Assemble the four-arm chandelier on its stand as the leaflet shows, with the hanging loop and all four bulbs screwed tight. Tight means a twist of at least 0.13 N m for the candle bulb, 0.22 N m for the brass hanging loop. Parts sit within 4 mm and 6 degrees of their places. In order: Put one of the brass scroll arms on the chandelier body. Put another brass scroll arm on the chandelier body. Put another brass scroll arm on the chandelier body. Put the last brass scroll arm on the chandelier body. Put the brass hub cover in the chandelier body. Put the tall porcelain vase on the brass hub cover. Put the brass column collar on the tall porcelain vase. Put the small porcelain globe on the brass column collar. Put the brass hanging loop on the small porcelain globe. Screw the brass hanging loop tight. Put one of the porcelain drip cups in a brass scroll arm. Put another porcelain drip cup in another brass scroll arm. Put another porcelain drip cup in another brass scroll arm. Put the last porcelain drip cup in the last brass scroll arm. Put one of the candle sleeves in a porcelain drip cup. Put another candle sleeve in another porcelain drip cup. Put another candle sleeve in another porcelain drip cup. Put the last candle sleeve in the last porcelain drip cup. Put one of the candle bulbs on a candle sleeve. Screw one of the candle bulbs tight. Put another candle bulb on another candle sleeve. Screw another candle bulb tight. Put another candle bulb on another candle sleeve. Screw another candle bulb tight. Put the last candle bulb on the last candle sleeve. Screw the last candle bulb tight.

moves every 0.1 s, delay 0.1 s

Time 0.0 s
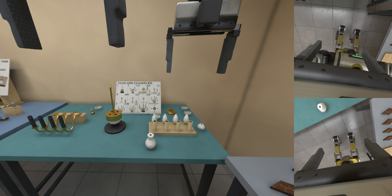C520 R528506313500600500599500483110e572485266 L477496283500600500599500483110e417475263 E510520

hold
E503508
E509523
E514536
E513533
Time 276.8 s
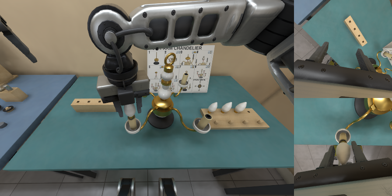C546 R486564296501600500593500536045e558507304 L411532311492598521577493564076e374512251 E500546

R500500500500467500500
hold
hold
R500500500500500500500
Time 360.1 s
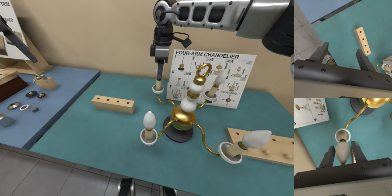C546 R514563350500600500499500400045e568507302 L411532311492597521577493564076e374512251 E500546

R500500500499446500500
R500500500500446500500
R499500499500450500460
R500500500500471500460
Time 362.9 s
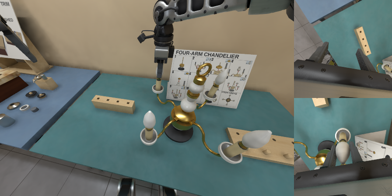C546 R514563350501600501526499597033e561494298 L411532311491597521577493564076e374512251 E500546

hold
hold
R499501500500500500500
hold
R500500500500499500515
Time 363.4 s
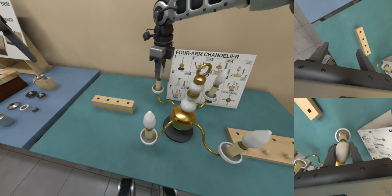C546 R514563349501600500553499585033e560492297 L411532311491597521577493564076e374512251 E500546

R500500500500496500512
R500500500500489500500
R500500500500470500500
R500500500500453500500e505506503
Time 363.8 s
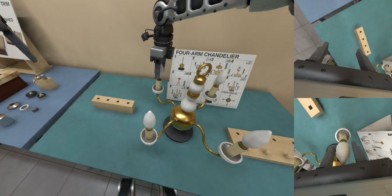C546 R514563349501600500540499592045e561493297 L411532311492597521577493564076e374512251 E500546

R501500500500446500500
R500500500500444500500
R500501500500444500500
R501500501500444500500
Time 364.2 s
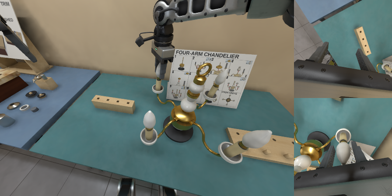C546 R514563349500600501460500592045e564496299 L411532311492597521577493564076e374512251 E500546

R500500500500444500500
R500500500500444500500
R500500500500444500500e503506502
R500500500500444500500
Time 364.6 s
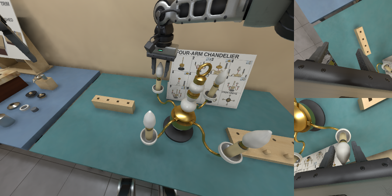C546 R514563349500600500404500529045e566501300 L411532311492597521577493564076e374512251 E500546

R500500500500444500500
R500501500500444500500
R500500501500444500500
R500500500500444500500
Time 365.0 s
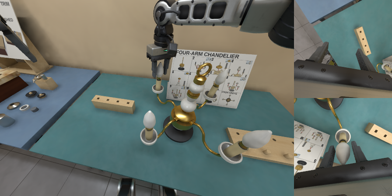C546 R514564349500600500415500447045e567504301 L411532311492597521577493564076e374512251 E500546

R500500500500444500500e501504502
R500500500500444500500
R500500500500444500500
R500501500500444500500
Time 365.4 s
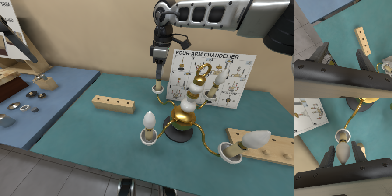C546 R514564349500600500485500401045e568507302 L411533311492597521577493564076e374512251 E500546

R500500500500444500500
R500500500500444500500
R500500500500444500500
R500500500500448500460
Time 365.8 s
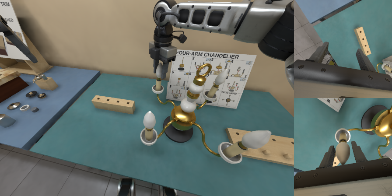C546 R514564350500600500565500424045e569510303 L411533311492597521577493564076e374512251 E500546

R500500500500469500460
R500500500500496500463e498497500
R500500500500525500500e498494499
R500500500500547500500
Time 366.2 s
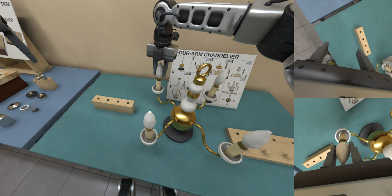C546 R514564350500600500584500446033e569511303 L411532311492598521577493564076e374512251 E500546

R500500500500556500500
R500500500500557500500
R500500500500556500500
R500500500500556500500e498492498
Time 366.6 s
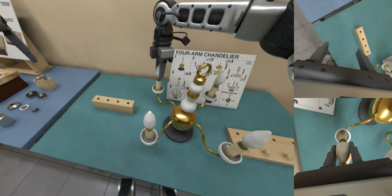C546 R514564350500600500516500401033e569509303 L411532311492597521577493564076e374512251 E500546

R500500500500557500500
R500500500500557500500
R500500500500556500500
R500500500500556500500
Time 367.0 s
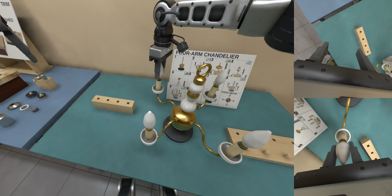C546 R514564350500600500436500423033e568506302 L411532311491597521577493564076e374512251 E500546

R500500500500557500500e497491497
R500500500500557500500
R500500500500557500500
R500501500500556500500
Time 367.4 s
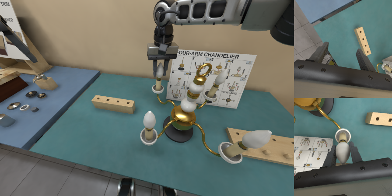C546 R514564350500600500400500499033e567503301 L411532311492598521577493564076e374512251 E500546

R500501500500556500500
R500500500500557500500
R500500500500557500500e494489496
R500501500500556500500
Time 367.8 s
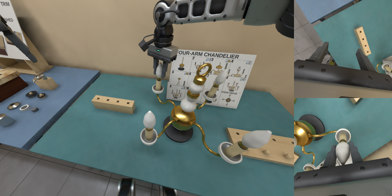C546 R514564350500600500435500576033e565500300 L411532311492597521577493564076e374512251 E500546

R500501500500556500500
R500501500500557500500
R500501500500557500500
R500500500500552500500
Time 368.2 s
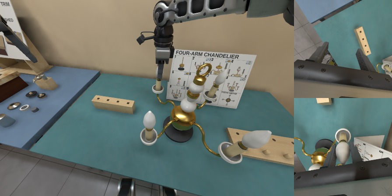C546 R514564350500600500515500599033e563495298 L411532311492597521577493564076e374512251 E500546

R500500500500532499500
R500500500500511500500
R500500500500502500500
hold
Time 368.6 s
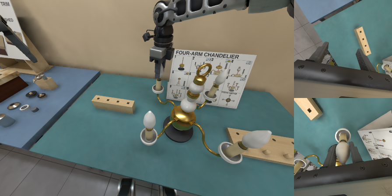C546 R514564350500600500552500585033e561493297 L411532311492597521577493564076e374512251 E500546

R500500500500499500514
R500500500500495500512
R500500500500488500500
R500500500500471500500
R501500500500453500500
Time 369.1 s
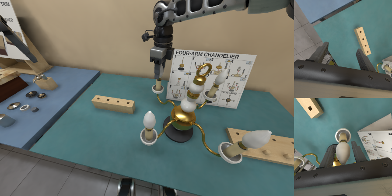C546 R514564349500600500544500590045e561494298 L411532311492597521577493564076e374512251 E500546

R501501500500445500500e506507503
R500501500500444500500
R499500500500444500500
R500500500500444500500
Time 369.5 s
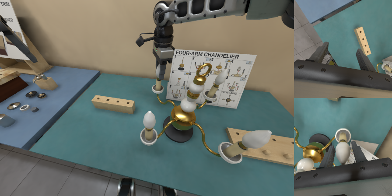C546 R514564349500600500469500595045e564497299 L411532311492597521577493564076e374512251 E500546

R501500500500444500500
R500500500500444500500
R500500500500444500500
R500500500500444500500
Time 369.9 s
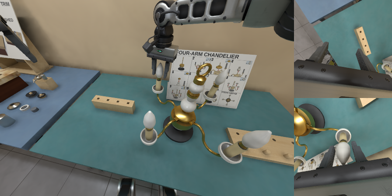C546 R514564349500600500408500538045e566501301 L411532311492597521577493564076e374512251 E500546

R500500500500444500500e502505502
R500500500500444500500
R500500500500444500500
R500501500500444500500
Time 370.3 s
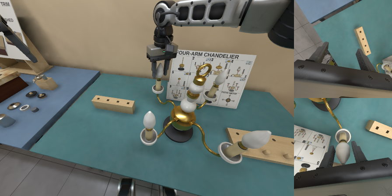C546 R514564349500600500411500455045e567504302 L411533311492597521577493564076e374512251 E500546

R500500501500444501500
R500500500500444500500
R500500500500444500500
R500500500500444500500e500503501
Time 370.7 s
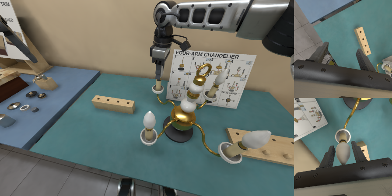C546 R514564350500600500475500403045e569508303 L411533311492597521577493564076e374512251 E500546

R500500500500444500500
R500500500500444500500
R500500500500444500500
R500500500500449500460
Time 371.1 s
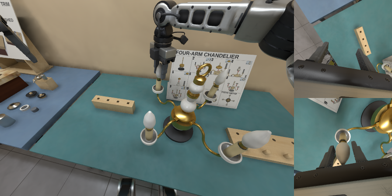C546 R514564350500600500557500418045e569510303 L411532311492597521577493564076e374512251 E500546

R500500500500470500460
R500501500500496499466
R500501500500525500500
R500501500500547500500
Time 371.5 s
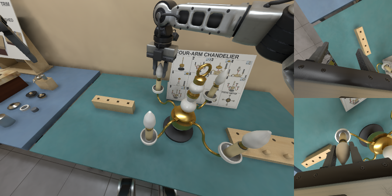C546 R514564350501600500587500451033e569512304 L411532311492597521577493564076e374512251 E500546

R500501500500555500500e498492498
R500501500500556500500
R500501500500557500500
R500501500500557500500
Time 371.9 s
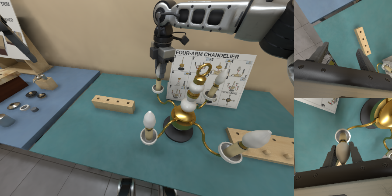C546 R514564350500600500528500404033e569509303 L411532311492597521577493564076e374512251 E500546

R500501500500557500500
R500501500500556500500
R500501500500556500500e497491498
R500501500500557500500
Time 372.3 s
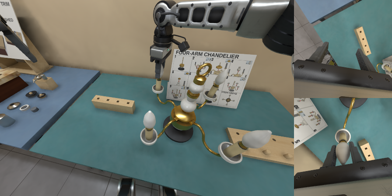C546 R514564350500600500445500416033e568507302 L411532311492597521577493564076e374512251 E500546

R500501500500557500500
R500501500500556500500
R500501500500556500500
R500501500500557500500
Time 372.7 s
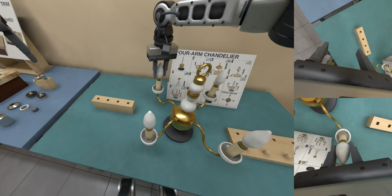C546 R514564350500600500401500488033e567503301 L411532311492597521577493564076e374512251 E500546

R500501500500557500500
R500501500500556500500e495489496
R500501500500556500500
R500501500500557500500
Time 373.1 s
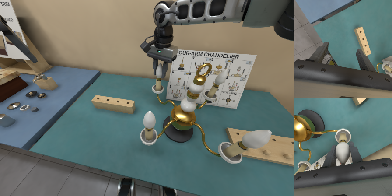C546 R514565350500600500426500567033e565500300 L411532311492597521577493564076e374512251 E500546

R500501500500557500500
R500501500500557500500
R500501500500557500500
R501501499499554500500
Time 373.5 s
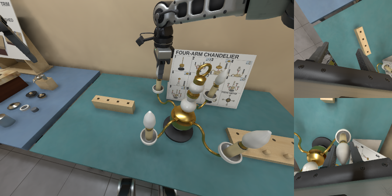C546 R514565350500600501502499600034e563496298 L411532311492597521577493564076e374512251 E500546

R501501498499535499500
hold
R500500497500504500500
hold
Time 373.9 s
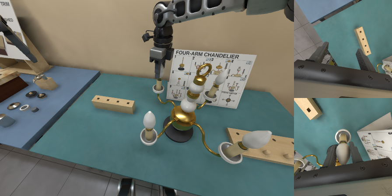C546 R514565350501600501550499587033e561494298 L411532311492598521577493564076e374512251 E500546

hold
R500500499500500500500
hold
hold
hold
R500500500
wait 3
R500500500500500500500
hold
hold
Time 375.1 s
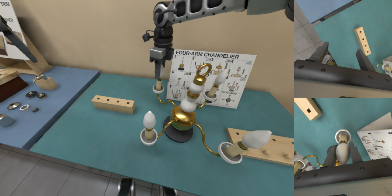C546 R514565350500600501551499586033e561494298 L411532311492597521577493564076e374512251 E500546

hold
hold
R500500500500500500521
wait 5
R500490498500501500500
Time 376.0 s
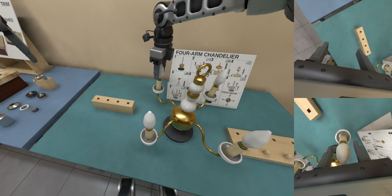C546 R514565350500600501551499586054e561494298 L411532311492597521577493564076e374512251 E500546

R500478497
R500469498
R501464499
R503462497
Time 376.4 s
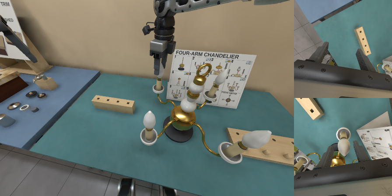C546 R514557350500600501552499586054e561491296 L411532311492597521577493564076e374512251 E500546

R508462493
R517460486
R524459481
R526461479
